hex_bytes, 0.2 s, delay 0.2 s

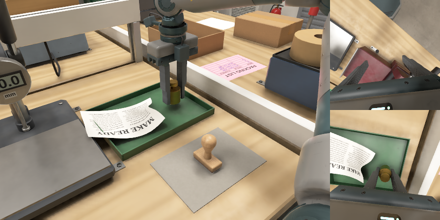R 12 371 600, -1 100 -1, 80 1 59, 40. L -464 164 38, 0 100 0, -17 0 -99, 128. Camera 409, -2 57 82, 100 3 0

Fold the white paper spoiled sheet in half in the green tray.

80880B8577EA7FC801911800800800800800800000
